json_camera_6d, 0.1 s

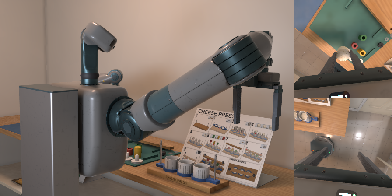R 348 81 1338, -1 99 14, 70 11 -71, 128. L -160 149 2105, -1 99 14, 99 0 10, 55. Base. Camera 592, 1 -99 -14
{"right": {"position": [0.348, 0.081, 1.338], "rotation": [0.718, -0.086, 0.690, 0.696, 0.106, -0.710], "gripper": 0.128}, "left": {"position": [-0.160, 0.149, 2.105], "rotation": [-0.102, -0.142, 0.985, 0.995, -0.001, 0.103], "gripper": 0.055}, "base": [0.000, 0.000, 0.000]}

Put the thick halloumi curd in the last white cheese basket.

{"right": {"position": [0.348, 0.081, 1.338], "rotation": [0.718, -0.088, 0.690, 0.696, 0.108, -0.710], "gripper": 0.128}, "left": {"position": [-0.114, 0.129, 2.056], "rotation": [-0.100, -0.137, 0.985, 0.995, -0.002, 0.101], "gripper": 0.049}, "base": [0.000, 0.000, 0.000]}
